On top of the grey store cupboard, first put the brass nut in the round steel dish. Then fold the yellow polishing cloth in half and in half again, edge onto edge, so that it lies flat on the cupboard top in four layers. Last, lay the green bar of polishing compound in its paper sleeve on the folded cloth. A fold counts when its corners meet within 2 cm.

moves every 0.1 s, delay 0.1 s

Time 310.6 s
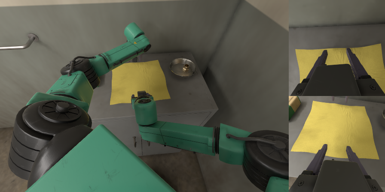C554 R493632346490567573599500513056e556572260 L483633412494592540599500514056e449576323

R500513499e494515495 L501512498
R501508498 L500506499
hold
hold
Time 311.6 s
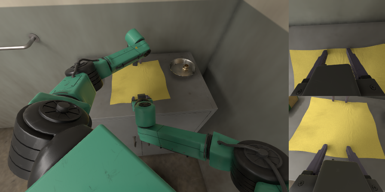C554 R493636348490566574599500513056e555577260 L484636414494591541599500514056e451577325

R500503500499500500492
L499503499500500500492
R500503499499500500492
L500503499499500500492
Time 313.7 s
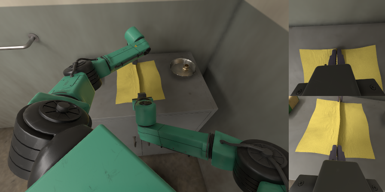C554 R494630347490567574599500514002e558573259 L483631413495591541599499515002e449575324

R504460497500498498500e511477504 L499459496500498499500
R504460497501498498500e510477503 L499459496500498499500
R505461498501498499500e510477502 L499460498500498499500
R509462499500497497500 L501461498501497497500
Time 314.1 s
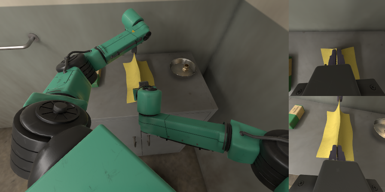C554 R496612347489567574598498517002e563563261 L483613413495591540598497518002e447570326

R513463499501495495500 L504463497501495495500
R523470499502493492500 L507470495502493492500
R531479498503491488500 L512478493503491489500e493496499
R535486498504491487500 L514486492504490487500
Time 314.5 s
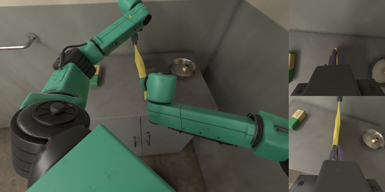C554 R505599347489566574595485527002e571554258 L486600411502590543595485527002e445567326

R536493499504491486500 L515492492505491486500
R536497500505491486500 L516497493505491486500
R536498500505491487500e521491484 L517498493506491486500
R537499499506491487500e519491483 L519499492506491486500
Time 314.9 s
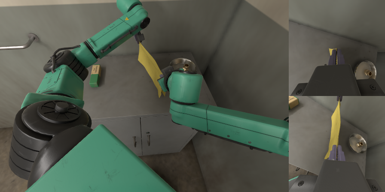C554 R521598347492562578585464538002e580549251 L493599408513585551585464538002e439569323

R538500499507492486500 L520500491507492487500
R535502498506493487500 L522501492507494488500
R533502498506494489500 L522501493507495488500
R532503499506495490500 L521503493506495489500
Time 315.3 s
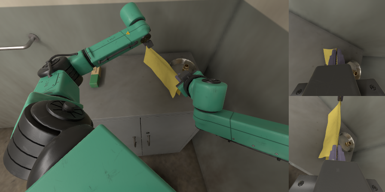C554 R536599348494556583572445543002e588549244 L503599405523576561572445542002e436572320

R531503498506496490500 L521503493506495490500
R531503498507496490500 L521503493507495490500
R529503498507496490500 L519502494507496491500
R518502498504497494500 L512501495505498494500
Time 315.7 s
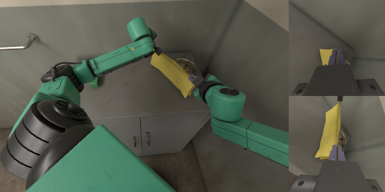C554 R549600347496548587559431541002e592553236 L512601403529566569560431541002e436578318

hold
hold
hold
hold
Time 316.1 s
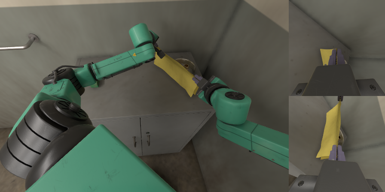C554 R551601348496548588558429541002e593553236 L513601402530564570558429540002e436579317

hold
hold
hold
hold
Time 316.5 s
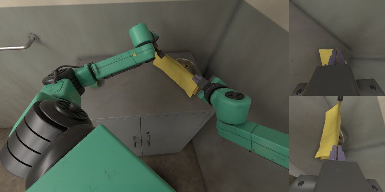C554 R551601348496548588558430541002e593553236 L513601403530564570558429540002e436579318

hold
hold
hold
hold
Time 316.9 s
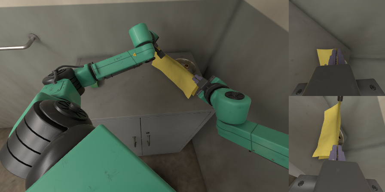C554 R551601348496548588558430541002e593553236 L513601403530564570558429540002e436579318

hold
R492508492 L492508493
R484517486e498513502 L483517487
R478519483e497514503 L477519484
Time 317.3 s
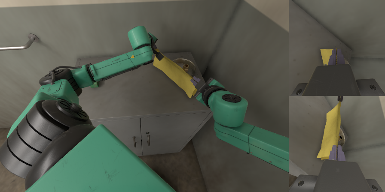C554 R547604345496548588558430541002e592556236 L509605400530564570558429540002e431577315

R476517482e496513504 L475517483500499500500
R480513484 L478512485e477479491
R485508486 L482507488e481472495
R487506488 L484506489e484470496
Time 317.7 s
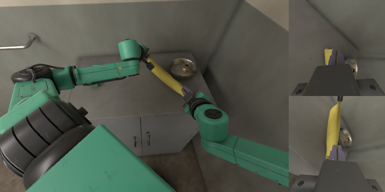C554 R539610339496547588558429541002e592561237 L500611394530565570558429540002e421568311

R485507487 L486507487500500500500e486483492
R481508484 L482508484e486510481
R477509482 L476509482500500501500e486528471
R474512481499500502500 L472511481499500502500e487525469
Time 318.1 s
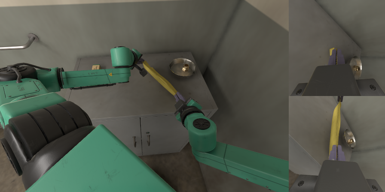C554 R530614333496548588558430541002e589565239 L492615388530565570559430541002e414570303

R474515480497500504500 L472514480498499504500
R475517480496500506500 L474517481496499506500
R477519481495500507500 L477519483495500508500
R479520483494500508500e494512501 L479520484494500509500
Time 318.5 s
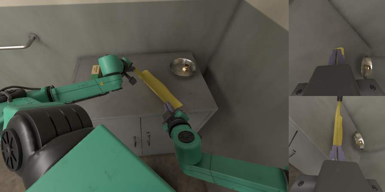C554 R519622325492552585564437545002e586572241 L481623380524571566564437544002e410575293

R480520484493500510500e494511500 L480520485493499510500
R480518484492500511500e496511498 L480518485493499511500
R481515484491500511500e497510498 L480515485492500512500e500501499
R481512484492500511500e497508498 L480512485492500512500e501502500
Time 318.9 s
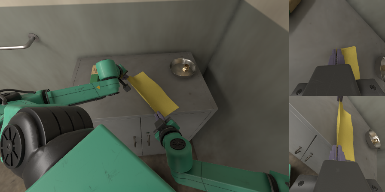C554 R510630319483559579573453551002e584577240 L472631374512581558572453550002e409574291

R481509485492500511500 L481509485492500511500e501501501
R488505489494500508500 L487506490494500508500e501500502
L496502496
R500500498 L500499499
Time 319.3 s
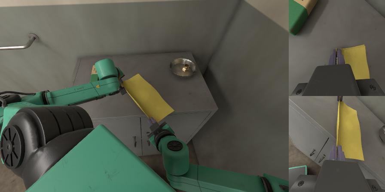C554 R504633315476563574577466554002e583579240 L466634370503586551577465554002e409575291

hold
hold
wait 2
R501499499500500500513 L500499499501500500513
hold
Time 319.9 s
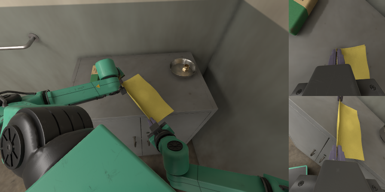C554 R504633315476563574577466554011e583579240 L466634370503586551577465553011e409575290

hold
hold
R499499498
R495498495499500501500 L496498495499500502500
R490496492498500503512 L490496492498500503512e499503494
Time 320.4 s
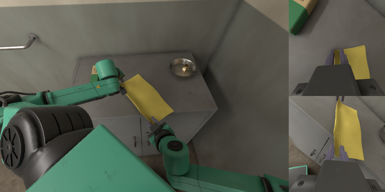C554 R504633314476563573577467554015e583579240 L465634370502586551578467554015e409575290

R487492490497500505500 L487492489497500505500e500508491
R487488489496500506520 L487487489496500506520e502510493
R490480491495500508500 L490479492494499508500e503501507
R494472494493500510500 L494472494492500511500
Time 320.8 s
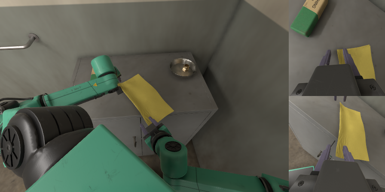C554 R499627311470565570580478556035e583578240 L460628366494589545580477556035e410577288

R497479497494500508500 L497478497494500509500
R499491499
hold
L499498498
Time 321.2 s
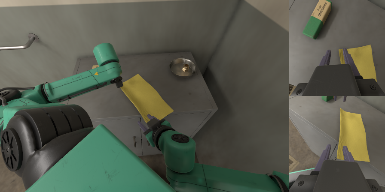C554 R497622310465567566581486557035e585575240 L459623365487591540581486557035e410575293

hold
hold
R501500499
R502500499 L502500500
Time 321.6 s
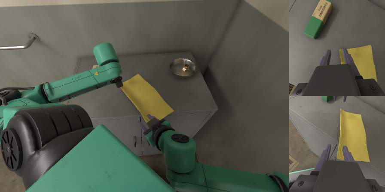C554 R498622310465567566581486557035e585575240 L459623365487591540581486557035e411575293

hold
hold
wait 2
Le504513496
Le509524493
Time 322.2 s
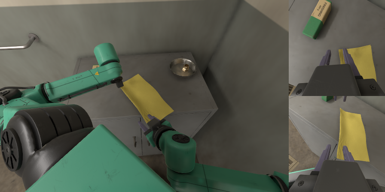C554 R498622310465567566581486557035e585575240 L459623365487590541581486557035e411577293

Le512526493
Le513525493
Le511520495
hold
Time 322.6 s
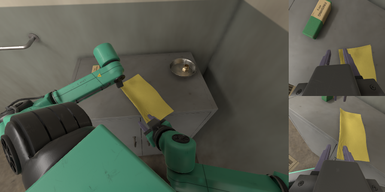C554 R498622310465567566581486557035e585575240 L460623365487591541581486557035e417588290

hold
hold
R514483500 L508495493499506505506
R529467503 L516491487498512509511
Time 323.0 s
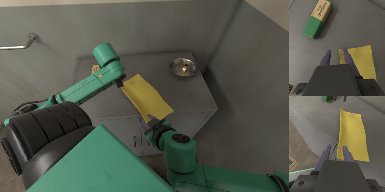C554 R499621310465567566581486557035e587573239 L460623365487590540582487556035e417587291

R538467509500503501500e522467484 L520490484497514511500
R541474515500505502504 L520490485497514511506
R542481521499507503500 L519491486497514511500
R542486525498508503507 L518492485497514511504
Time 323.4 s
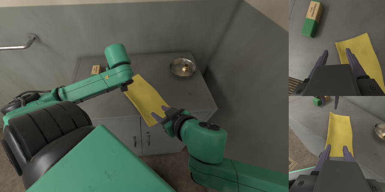C554 R515608316467566568584488552039e595561232 L468619359480589541593504537052e417580301

R543489527499509502500 L519492485497514511500e507471529
R544490526499509502500 L520492484497514511505e509464531
R544490526499509503500 L518493483496513511500e515486523
R543489525499509503505 L519494483496513510503e522510515
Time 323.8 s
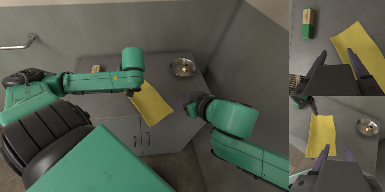C554 R534604328474567570591493541042e597555228 L476616353473587542596522516061e422569312

R537490521499507502500 L520495486497513509500e522505516
R530492517500506502500 L516496488498511507500e517489517
R527493516500506502503 L513497488498509506503e515481517
R527493516499506501500 L514497487498508507500e517480518
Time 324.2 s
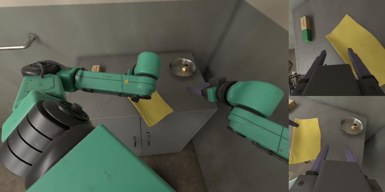C554 R550600338478566571595497531050e596551229 L484614347469584544594535498067e429567319

R528492516499506501500 L514497487498509507500e520479517
R528493516499506502500 L515498487497510507500e522481515
R519495510500504501500 L518499485497511508500e529480516
L522499482497513510503e536481516
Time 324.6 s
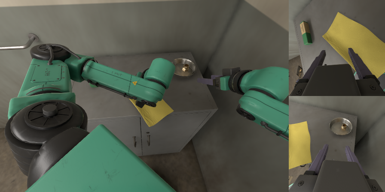C554 R562597345483567572597500523050e595549231 L490614342466582546588545484067e440559326

R501499499 L523498480497514511500e542481514
L524500478497514511500e544483511
L524501478497513511500e545487507
L525502478497513511500e546490504
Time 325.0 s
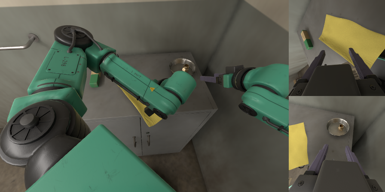C554 R562597346483567572597500523050e595548231 L501614333462578550573559465070e459551331

L526503478497514511500e548490498
L526503477496514511500e548485494
L526503477496514511500e548482489
R499499498 L525503477497514510500e545484485
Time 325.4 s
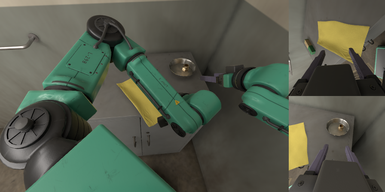C554 R562598346483567572597500523050e595549231 L512616324459573555553568449070e480546328

L516502484498509507500e528491489
Le509497496
hold
hold
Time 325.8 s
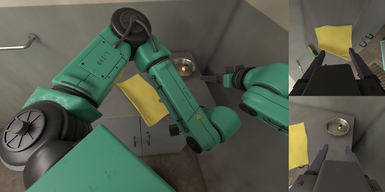C554 R562597346483567572597500523050e595548232 L518616319459571558541571442070e487543325

hold
hold
hold
hold
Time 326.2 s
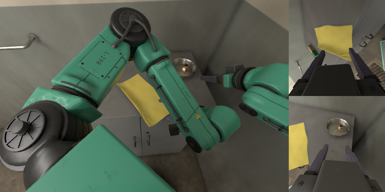C554 R562597345483567572597500523050e595548231 L518616319459571557541570442070e488543325

R498499499
hold
hold
hold
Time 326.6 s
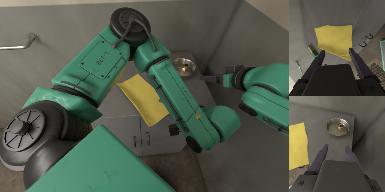C554 R562597345483567572597500523050e595548231 L518616319459571557541570442070e488543325

L501514498503501502500e515499493
L502528497506501504500e532501483
L503532497507500505500e533507481
L502531497507500504500e526517484
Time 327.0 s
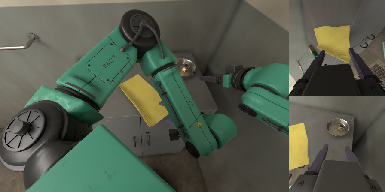C554 R562597345483567572597500523050e595549231 L518624318457565562537576446070e498544319

L498527502506500503500e518520488
L494522507504500503500
L490514511502500502500
L489506513
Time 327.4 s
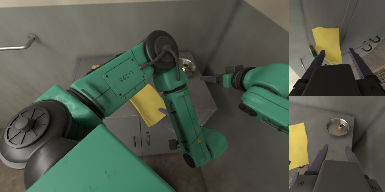C554 R562597345483567572597500523050e595549232 L517636320453557567533582453070e503552316

L493501508
L497499502
hold
L500499499501500500460
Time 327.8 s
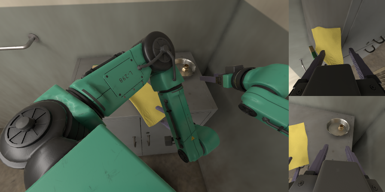C554 R562597345483567572597500523050e595549231 L515637323453557567533582453070e501551317

L500499500501500500460
L499499500500500500460
L499499499500500500469
hold
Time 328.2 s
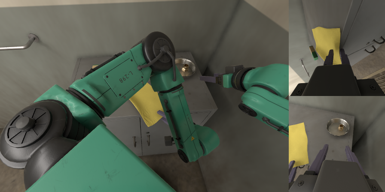C554 R562597345483567572597500523050e595549231 L515636324453557567533582454005e501551317

hold
hold
hold
hold
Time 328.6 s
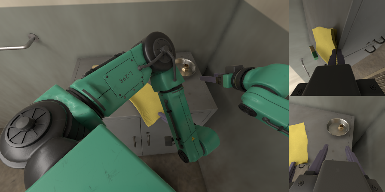C554 R562597346483567572597500523050e595549232 L515636324453556568533583454003e502551317

L499500500499500499500
hold
L497494502496500498500
L493482508491500494500
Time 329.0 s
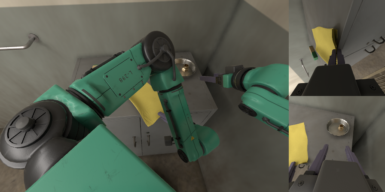C554 R562597346483567572597500523050e595549232 L515636324453558567533582453003e500549319

L491472512487500490500
L490470512486500490500
L489471512486500491500
L488473514486500490500
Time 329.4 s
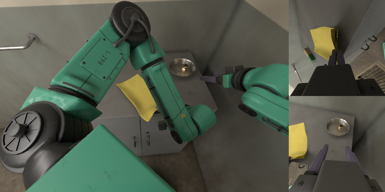C554 R562597345483567572597500523050e595549231 L512625328463576554543565438003e477536327

L487477517486499490500e433497506
L485482521486499491500e434508501
L482485525486500490500e436516494
L480486526486500490500e442518489
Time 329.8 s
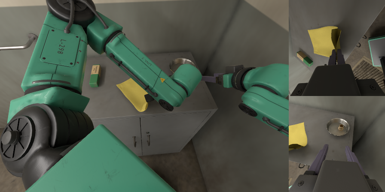C554 R562597345483567572597500523050e595549231 L506615337476591535552542426003e447537328

L479487526486500491500
L480487527487500491500
L485489520490500493500
L493495508495500497500
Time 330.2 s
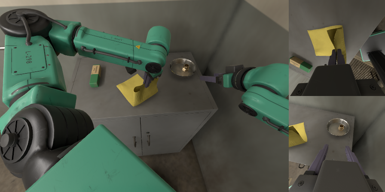C554 R562597345483567572597500523050e596548231 L498610349490598515556517419003e431543321

hold
hold
hold
hold
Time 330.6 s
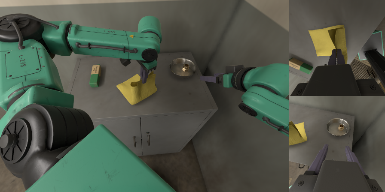C554 R562597345483567572597500523050e595548231 L496609350491599512557515419003e430543321

L491505510496500497500
L484511521491499493500
L480514524490499492500
L480514524490500493500
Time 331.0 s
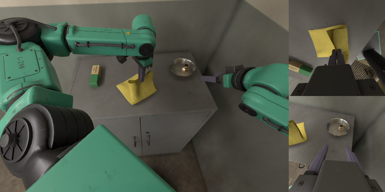C554 R562597346483567572597500523050e595548232 L492613356498600503558504418003e427546320

L482513523491500493500
L484513521491499493500
L486513518491499494500
L487514516492500494500
